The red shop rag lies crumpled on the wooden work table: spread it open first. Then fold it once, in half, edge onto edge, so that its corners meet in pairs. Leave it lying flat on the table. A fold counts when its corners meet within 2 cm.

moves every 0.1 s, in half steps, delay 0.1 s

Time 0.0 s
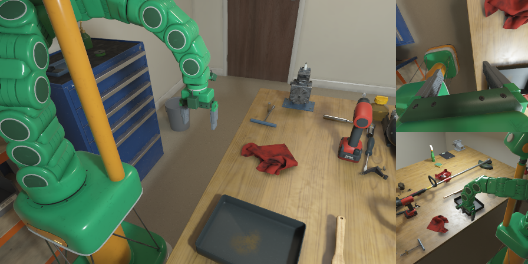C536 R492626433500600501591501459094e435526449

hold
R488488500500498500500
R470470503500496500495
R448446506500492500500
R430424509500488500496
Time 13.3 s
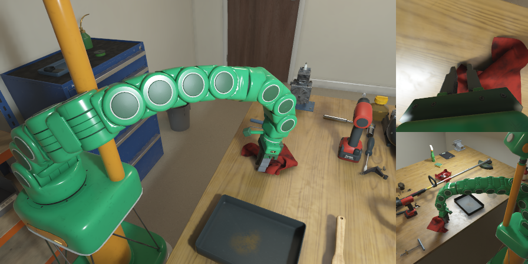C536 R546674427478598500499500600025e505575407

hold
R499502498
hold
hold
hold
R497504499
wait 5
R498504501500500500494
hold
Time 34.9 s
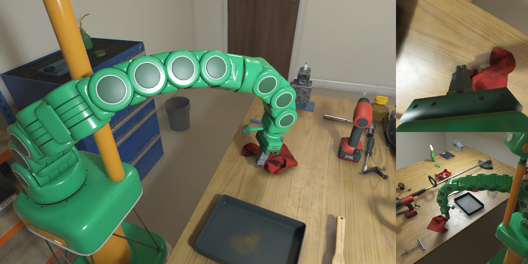C536 R544665424479598504482492598001e501567406

R498454483512470500500e496470484
R498454483513468502500e500464488
R497454481513468502500e500470479
R495454478513468502500e497480470
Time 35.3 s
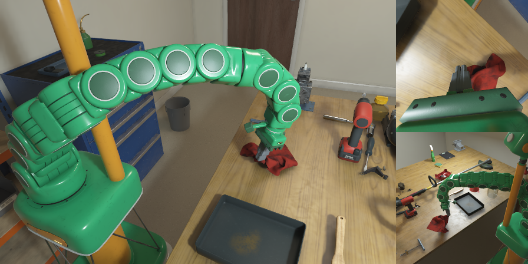C536 R543656421477597507462484591001e500561402

R495452475513468502500e498482462
R495452475514468501500
R495458475513470502500
R494464476511476503500e501484472
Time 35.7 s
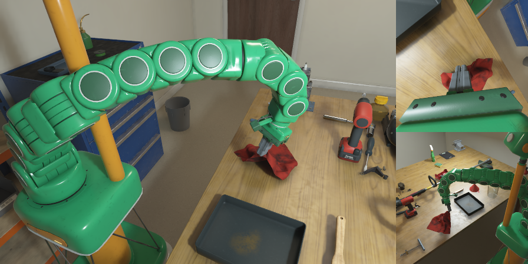C536 R543645416474596511441475577001e499556395

R499478487507486501500e501484490
R500492496
hold
hold
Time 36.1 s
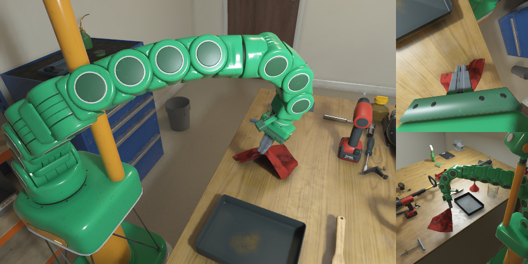C536 R542641412472595513432471568001e499553392

hold
hold
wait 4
R497516481501492497500
R494534460501484493500e490504499
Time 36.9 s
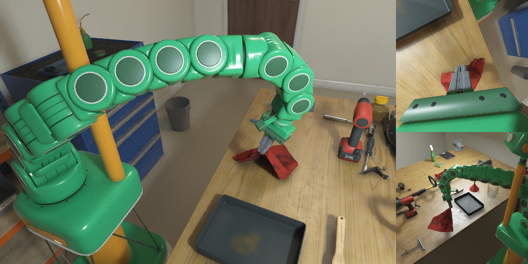C536 R542641412472595513432471567001e499553392

R494548447502480492500e490502503
R489558442502478492500
R491566446503480494500e497524490
R491574450503484496500e509528488
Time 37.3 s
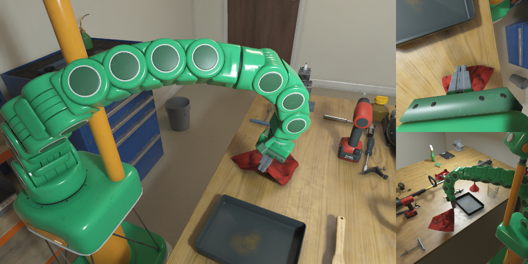C536 R540652400476596511421474556001e497555390

R493570458498486496500
R491564462492488498500
R493556463483492498500
R494548469474496498510e504526532
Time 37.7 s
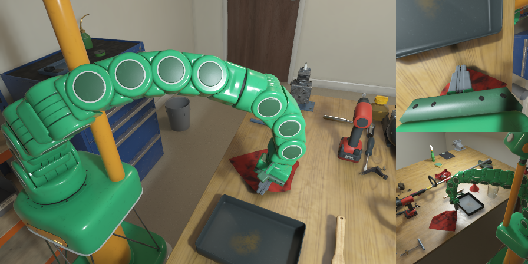C536 R539666392476597508416475549001e499563387

R495530478477498499500e504514537
R498514488486498499515
R499500494
R500490496500500500500
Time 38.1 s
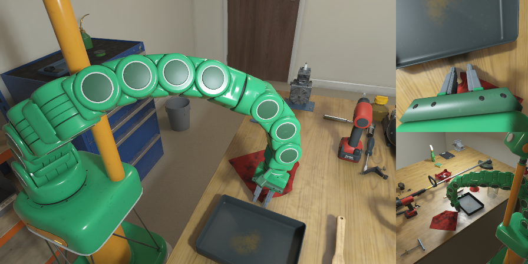C536 R538673387477597493415483550025e500567392

R501468493513502499500
R503448489525502500500
R524444489521502493500
R548452496511502487500
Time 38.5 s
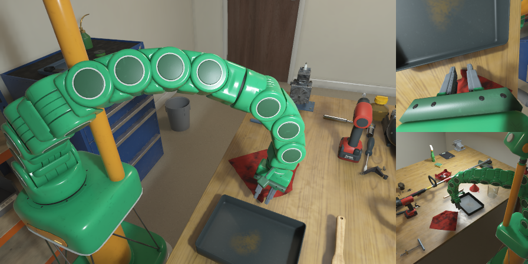C536 R539665385478597504415479548026e499562388

R574466503500500479500
R592476509493500474500
R583482509489500476500
R564488508492500481500
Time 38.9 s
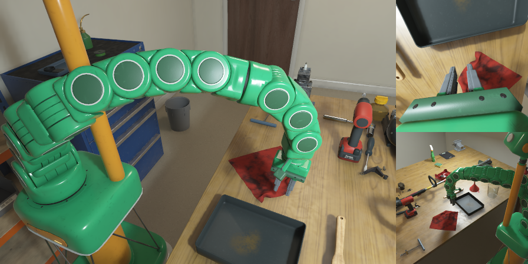C536 R553658385491600504413490549026e500559383

R538494507496500489500
hold
hold
hold
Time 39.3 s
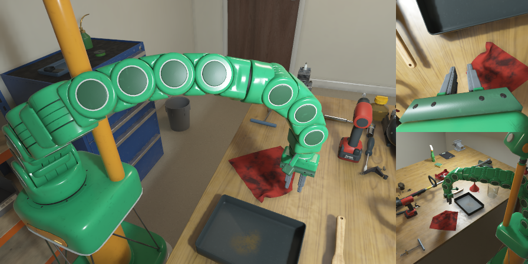C536 R562657386500600500413500549026e501561384

hold
hold
R509508525500498500504
R518516554500498500508
R529522582500496500500e527534537
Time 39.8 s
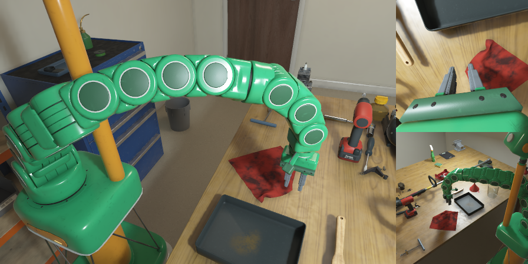C536 R563658390500600500412500548034e502562385

R540526601499494498500
R536536599502494499500
R529542582502496499500
R516546550
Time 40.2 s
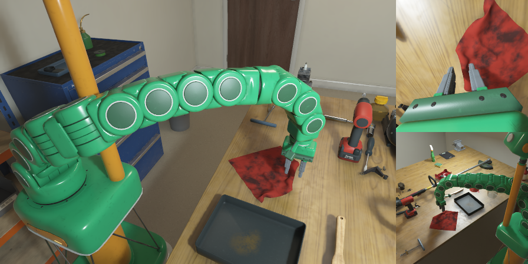C536 R570664408500600500411500545034e509572393

R509548525
R503538510
R501522502
R499510498
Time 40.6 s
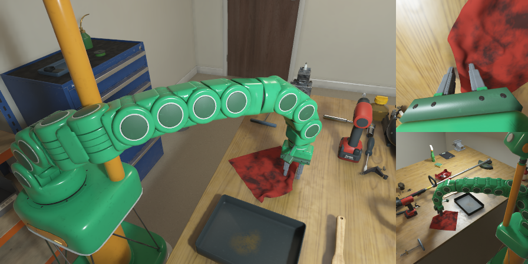C536 R572674415500600500410500545034e512582397

R499502498
hold
hold
R498500501500500500496
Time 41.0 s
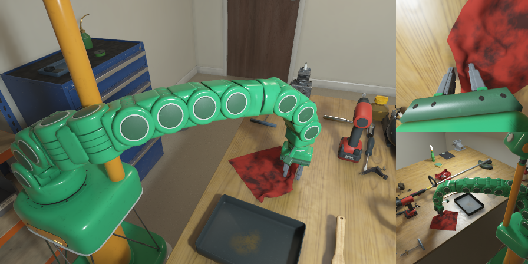C536 R572675415500600500410500545034e512582396

R496500502
R496498502500500500496
R496498502
R496500502500500500496e499492507
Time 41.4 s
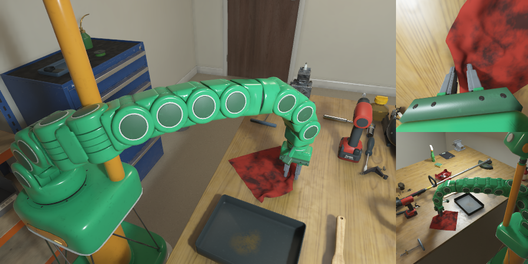C536 R572675415500600500410500545026e512582397

R496500502
R496500502500500500496
hold
R499502498500500500496
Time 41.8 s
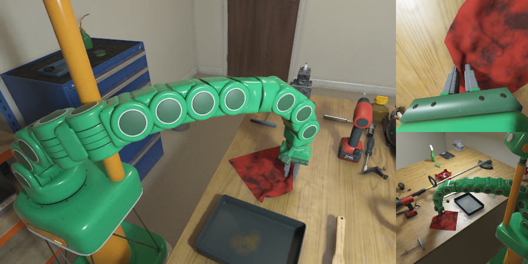C536 R571675416500600500410500545018e512581398

hold
R500500500500500500496
hold
R500500500500500500497
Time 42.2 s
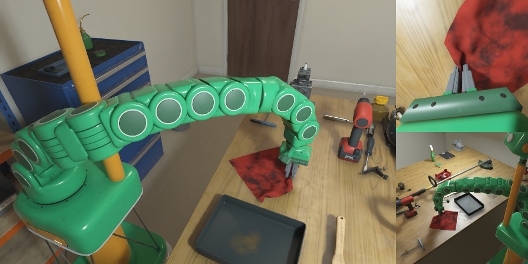C536 R571675416500600500410500545010e512581398

hold
R498500501500500500497
hold
R500500500
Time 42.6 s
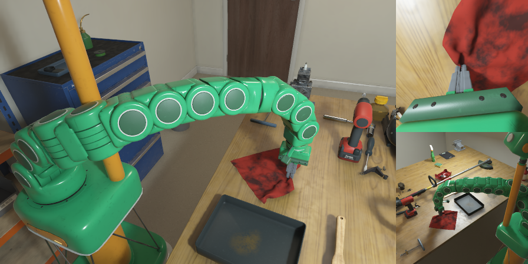C536 R571675416500600500410500545002e511581398

hold
hold
R491478505500500500505
R480454509
R466440516501500506500
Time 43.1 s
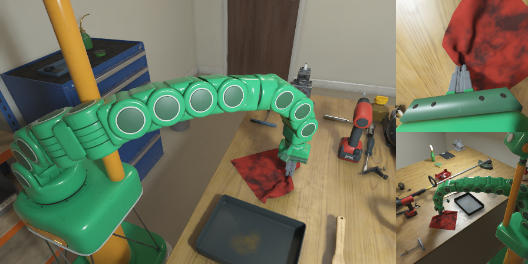C536 R570673416500600500410500544002e511579398

R450436525504500511500
R436450533507500517500e475454513
R428470535510500522500e483468514
R424494540509500525500
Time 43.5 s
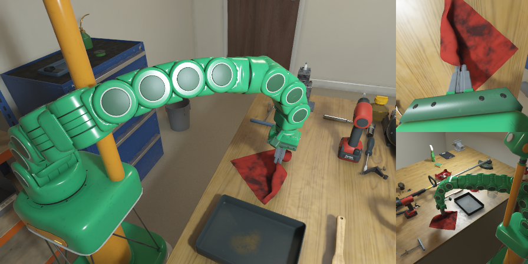C536 R558660422492600504411491544002e504568401

R425516539508498523500
R438534532508498519500e497504529
R453542523506500511510e499502532
R466538516503500505504e495510523
